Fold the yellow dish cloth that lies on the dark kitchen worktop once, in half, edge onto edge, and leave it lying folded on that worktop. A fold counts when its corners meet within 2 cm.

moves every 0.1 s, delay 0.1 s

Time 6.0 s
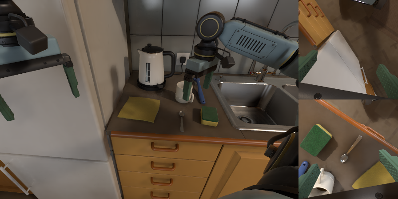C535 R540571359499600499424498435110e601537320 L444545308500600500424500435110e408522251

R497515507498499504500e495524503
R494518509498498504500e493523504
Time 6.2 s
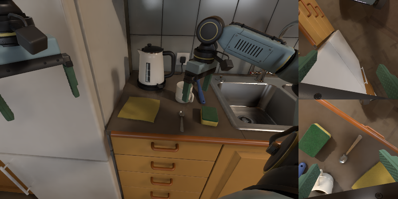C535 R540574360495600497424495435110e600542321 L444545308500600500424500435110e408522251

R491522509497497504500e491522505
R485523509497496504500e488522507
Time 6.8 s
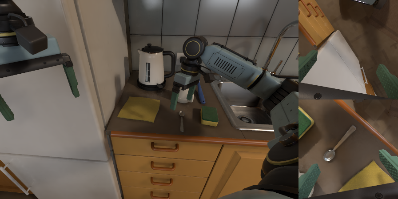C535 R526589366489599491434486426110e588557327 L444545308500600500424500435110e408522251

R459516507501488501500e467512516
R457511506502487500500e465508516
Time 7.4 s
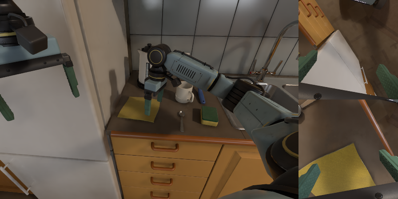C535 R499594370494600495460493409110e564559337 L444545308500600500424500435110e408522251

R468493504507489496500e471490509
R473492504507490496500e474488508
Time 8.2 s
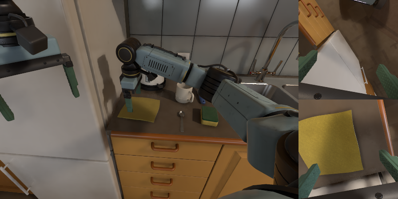C535 R483589373502600509479509403110e549552342 L444545308500600500424500435110e408522251

hold
hold
R500508499500500500460
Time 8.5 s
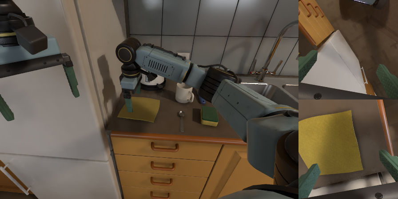C535 R483589373502600508479509403110e549552341 L444545308500600500424500435110e408522251

R500517498500500500460
R500520497500500500460
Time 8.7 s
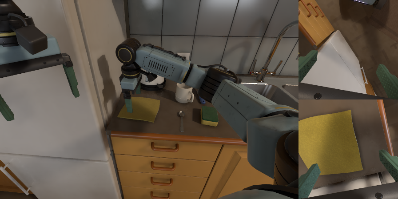C535 R483592372502600508479509403103e550554341 L444545308500600500424500435110e408522251

R500519497500501500460
R500518497500501500460
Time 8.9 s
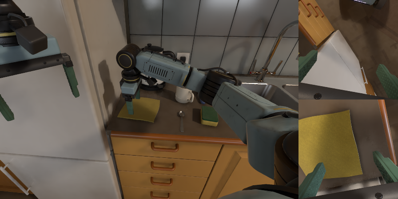C535 R483596372502600508479509403074e550556341 L444545308500600500424500435110e408522251

R500519497500500500465
R500519498
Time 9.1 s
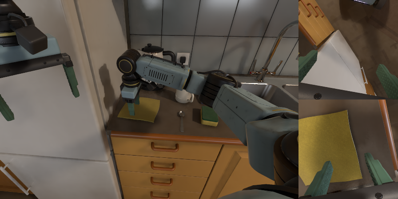C535 R483600371502600508478509403045e551558340 L444545308500600500424500435110e408522251

R500519497
R500516498
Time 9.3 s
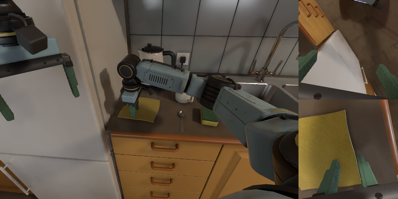C535 R483604371502600509478509403032e551559340 L444545308500600500424500435110e408522251

R500513499
R500510500
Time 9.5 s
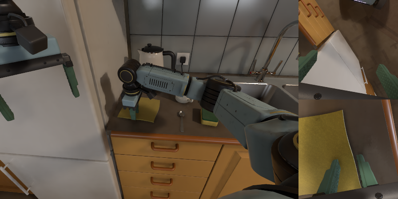C535 R483608370502600508478509403032e551561339 L444545308500600500424500435110e408522251

R500507501
R500503501500501500500
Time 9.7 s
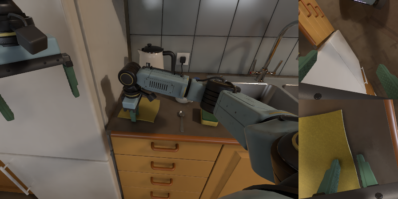C535 R483610370502600509478509403032e551561339 L444545308500600500424500435110e408522251

hold
hold
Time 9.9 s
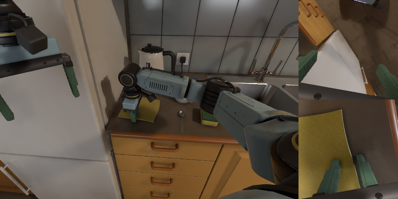C535 R483610371502600509478509403032e551561339 L444545308500600500424500435110e408522251

R500502500500500500491
R500502501500500500482
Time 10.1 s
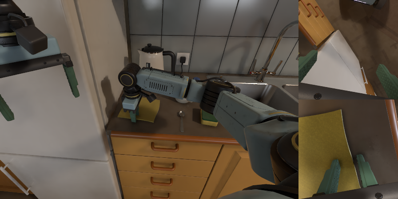C535 R483610371502600509478509403030e551561339 L444545308500600500424500435110e408522251

hold
R501503501499500500492
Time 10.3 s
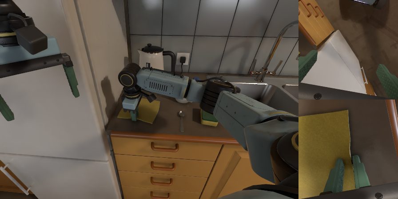C535 R482610371502600509478509403015e551561339 L444545308500600500424500435110e408522251

R501504501
R502506502
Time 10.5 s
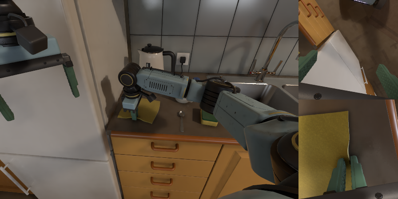C535 R482609371501600509478509403009e551561339 L444545308500600500424500435110e408522252

hold
R501505502500500499500
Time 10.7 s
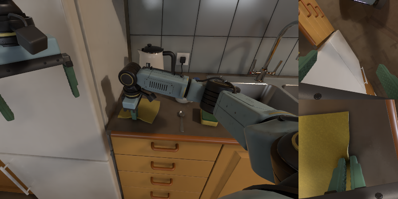C535 R482609371501600508478509403009e551561339 L444545308500600500424500435110e408522252

R501505502
R501503502
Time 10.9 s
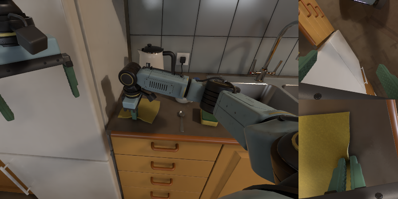C535 R482609371502600509478509403009e551561339 L444545308500600500424500435110e408522251

R501498501499500500500
R501492502498500501500
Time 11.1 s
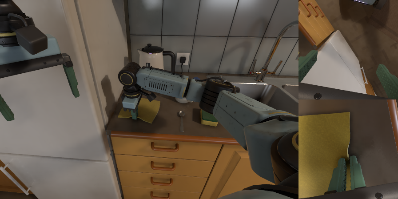C535 R483609372502600509478509403008e551561339 L444545308500600500424500435110e408522251

R501484504497500501500
R502476507496500501495
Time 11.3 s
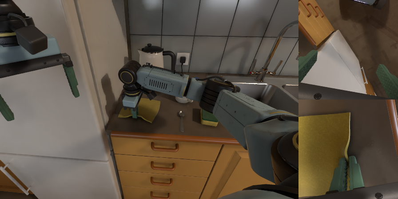C535 R483607372502600507478507403005e550559340 L444545308500600500424500435110e408522251

R503473512496500501500
R504476517497500501500
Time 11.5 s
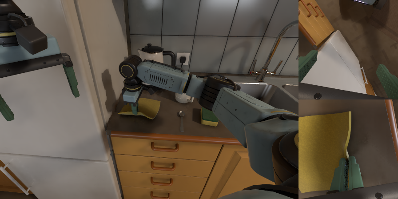C535 R483601374501600504478504403003e550557340 L444545308500600500424500435110e408522251

R504481520498500500500
R504486520498500500500
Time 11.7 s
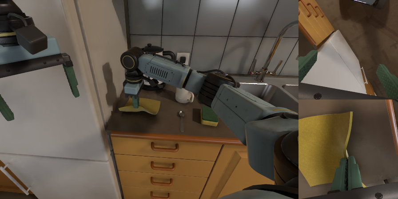C535 R484596378500600502478502403003e548554341 L444545308500600500424500435110e408522251

R503492513
hold
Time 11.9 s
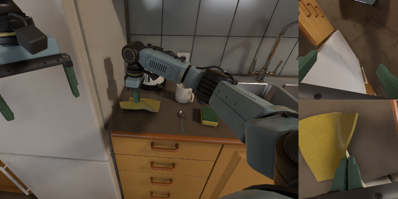C535 R485593382500600500478500403003e546553342 L444545308500600500424500435110e408522251

R500500500500500500500
hold
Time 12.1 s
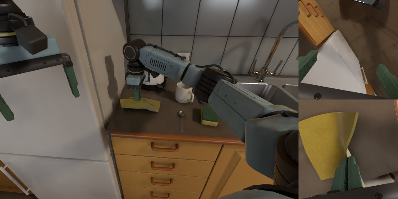C535 R485593382500600500478500403003e546553342 L444545308500600500424500435110e408522251

hold
hold
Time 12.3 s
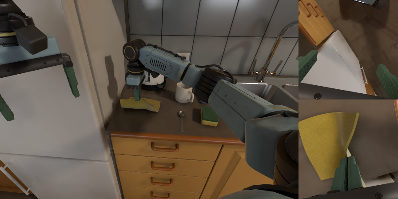C535 R485593382500600500478500403003e546553342 L444545308500600500424500435110e408522251

hold
hold
R503498512
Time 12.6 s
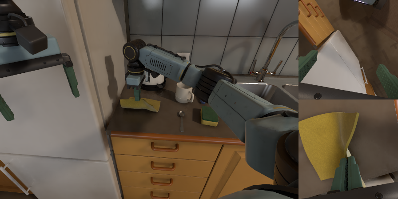C535 R485593382500600500478500403003e546553342 L444545308500600500424500435110e408522251

R506497524500499500500
R508502529
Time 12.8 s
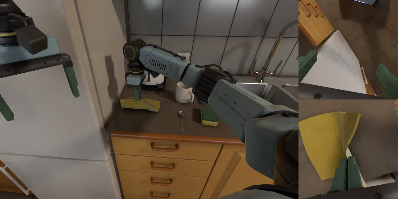C535 R486593386500600500478500402003e544551342 L444545308500600500424500435110e408522251

R508508529
R508515526
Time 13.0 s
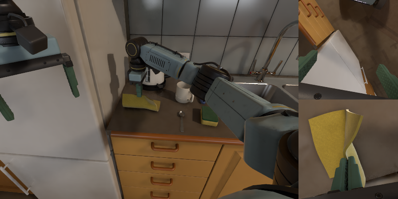C535 R488594392500600500478500402003e541550342 L444545308500600500424500435110e408522251

R507520523
R505522518500499500500
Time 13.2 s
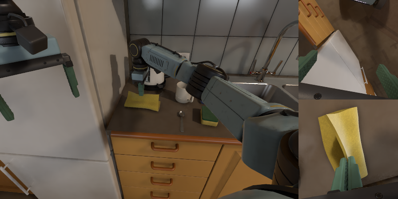C535 R490597398500600500478500402003e537550342 L444545308500600500424500435110e408522251

R503520512
R502517507
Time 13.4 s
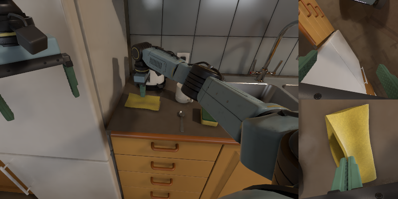C535 R491602401500600499479499402003e534551341 L444545308500600500424500435110e408522251

R502513503
R501507501
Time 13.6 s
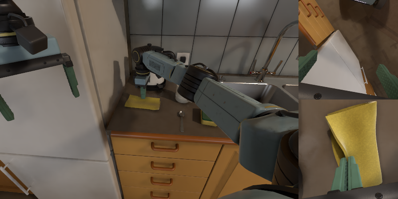C535 R491605403500600499479499402003e533552341 L444545308500600500424500435110e408522251

hold
R500503500
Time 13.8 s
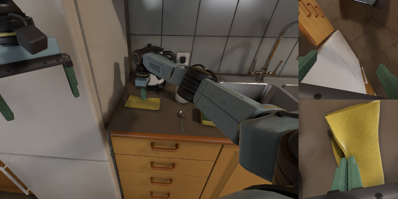C535 R491606403500600500479500402003e533552341 L444545308500600500424500435110e408522251

hold
R500503500500500500533
R501502500
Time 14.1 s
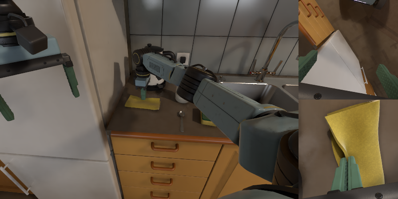C535 R491606403500600500479500402005e533552341 L444545308500600500424500435110e408522251

R501502501
R500498501
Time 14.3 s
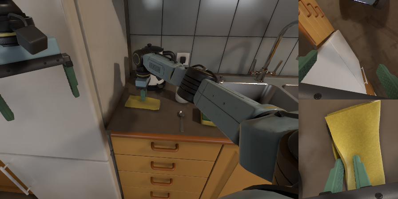C535 R491607403500600500479500402033e533552341 L444545308500600500424500435110e408522251

R499496501
R500493501
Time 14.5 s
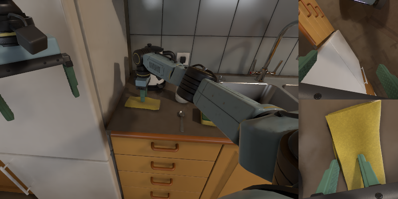C535 R491606403500600500479500402036e533551341 L444545308500600500424500435110e408522251

R500488501
R500477498
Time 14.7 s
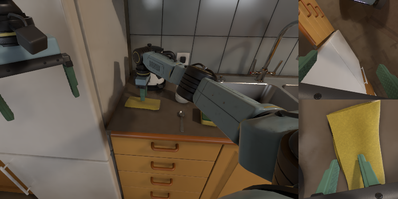C535 R491603403500600500479500402036e533550341 L444545308500600500424500435110e408522251

R499468494e511487503
R498463488
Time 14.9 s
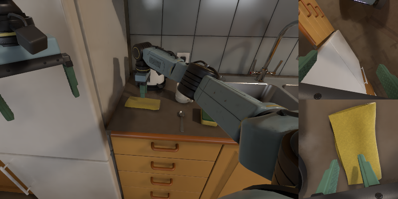C535 R491596402500600500479500402036e535548342 L444545308500600500424500435110e408522251

R497461481
R495463477
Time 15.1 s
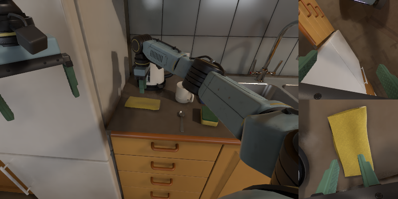C535 R490588398500600500479500402036e539545343 L444545308500600500424500435110e408522251

R494467474
R494475476
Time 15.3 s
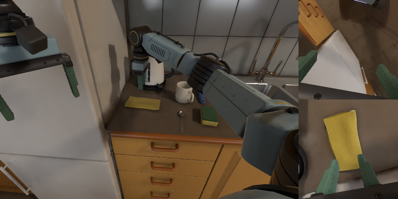C535 R489580393500600500479500402036e542544343 L444545308500600500424500435110e408522251

R496484482e506495501
R497492490e503494501
